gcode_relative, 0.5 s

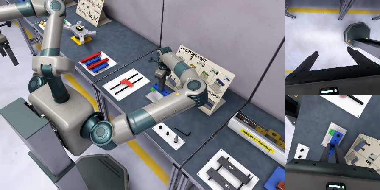R 606 -171 129, 0 0 -100, 99 14 0, 22. L 78 571 316, 0 0 -100, 0 -100 0, 128. Base. Camera -199 -664 1069, 53 43 -73, 63 -78 0

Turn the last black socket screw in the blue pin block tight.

T1 G91 G1 X-0.1 Y0.4 Z0.0 A0.1 B-0.1 C60.6 S21.8
